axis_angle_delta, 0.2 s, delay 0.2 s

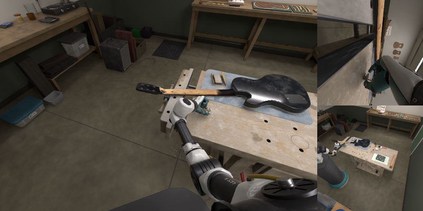R 494 -449 23, -33 -73 -60, 91 -41 0, 16, tips 15 25 125, 15 69 125, 6 44 70, -10 40 65, -21 38 57. Base. Head -18 48. Camera 67 -28 661, 64 -20 -74, -31 -95 0

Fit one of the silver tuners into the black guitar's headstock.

position: -0.5 -0.9 2.1; rotation: 0.91 -0.41 0.00 20.0; gripper: 1.8; thumb: 0.0 -0.1 0.0; index: 0.0 0.1 0.0; middle: 0.0 0.0 0.3; ring: 0.0 0.0 0.1; little: 0.0 0.0 0.2
